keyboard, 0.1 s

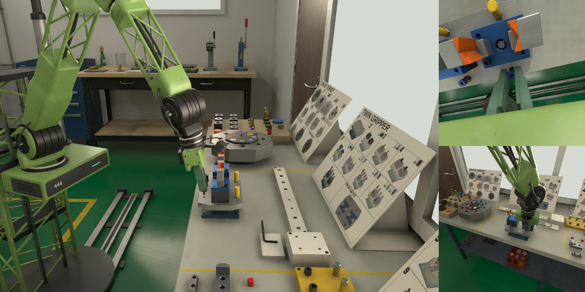R -43 449 845, 21 98 -1, -3 0 -100, 12. Camera 535, 0 35 94, 100 0 0

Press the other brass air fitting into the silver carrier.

> x4
